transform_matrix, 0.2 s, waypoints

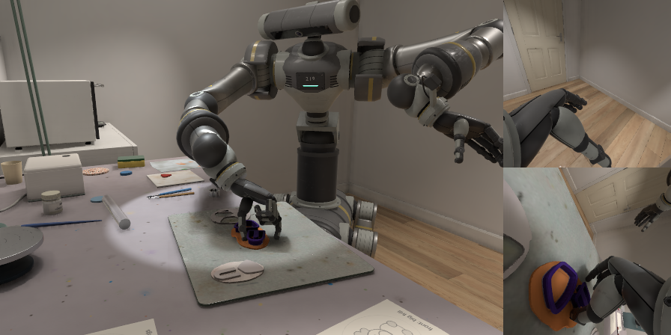R 821 0 19, 46 20 -86, -36 93 2, 33, tips 12 7 105, 13 69 105, 6 36 63, -8 34 55, -18 33 50. L 706 396 176, 64 27 -72, 38 -93 -1, 81, tips 13 10 103, 18 -89 104, 3 -90 105, -11 -90 102, -24 -88 86. Camera 1479 191 325, -92 -30 -24, -30 95 0
right matrix: -0.809 -0.363 0.462 0.821 -0.304 0.931 0.201 0.000 -0.503 0.022 -0.864 0.019; gripper: 0.033; thumb: 0.012 0.007 0.105; index: 0.013 0.069 0.105; middle: 0.006 0.036 0.063; ring: -0.008 0.034 0.055; little: -0.018 0.033 0.050
left matrix: 0.666 0.376 0.645 0.706 0.266 -0.927 0.266 0.396 0.697 -0.006 -0.717 0.176; gripper: 0.081; thumb: 0.013 0.010 0.103; index: 0.018 -0.089 0.104; middle: 0.003 -0.090 0.105; ring: -0.011 -0.090 0.102; little: -0.024 -0.088 0.086

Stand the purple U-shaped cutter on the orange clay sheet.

right matrix: -0.809 -0.364 0.461 0.822 -0.303 0.931 0.202 -0.001 -0.503 0.024 -0.864 0.026; gripper: 0.034; thumb: 0.014 0.007 0.105; little: -0.018 0.033 0.049
left matrix: 0.666 0.376 0.644 0.707 0.266 -0.927 0.266 0.396 0.697 -0.006 -0.717 0.176
